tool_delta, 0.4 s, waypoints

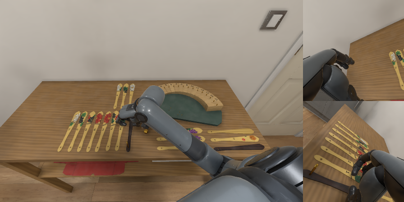R -101 517 349, 0 100 7, -97 -2 23, 11, tips 17 27 107, 26 65 109, 6 44 75, -13 40 66. L -487 277 206, 0 100 0, 42 0 -91, 96, tips 17 13 122, 29 -106 123, 6 -107 125, -18 -107 121. Base. Head -25 46. Camera 573, 0 72 70, 100 0 0

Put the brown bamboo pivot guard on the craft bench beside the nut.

R500497487501500501510t500492501i501509500m500500500r500500499 L500500500 B500500500
